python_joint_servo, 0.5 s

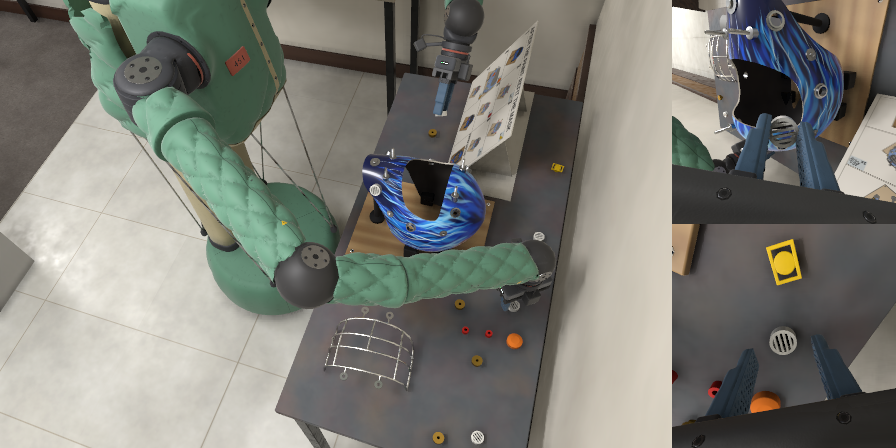R joints 86 30 -111 73 93 -66 90, 923 -187 758, 0 0 -100, 72 70 0, 50. L joints 99 57 -103 127 -73 44 -124, 617 86 1034, 2 -66 -75, 11 75 -65, 24. Torso joints 670. Base. Camera 880 -822 2044, -30 44 -85, 90 43 -10
right.servo_j([1.493, 0.517, -1.932, 1.277, 1.616, -1.160, 1.566])
right.gripper.move(0.050)
left.servo_j([1.724, 0.987, -1.797, 2.219, -1.278, 0.771, -2.161])
left.gripper.move(0.024)
torso.move(0.670)
base.move(0.000, 0.000, 0.000)

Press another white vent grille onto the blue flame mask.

right.servo_j([1.488, 0.514, -1.932, 1.271, 1.616, -1.157, 1.563])
left.servo_j([1.616, 0.982, -1.830, 2.395, -1.529, 0.610, -2.342])
left.gripper.move(0.000)
torso.move(0.673)
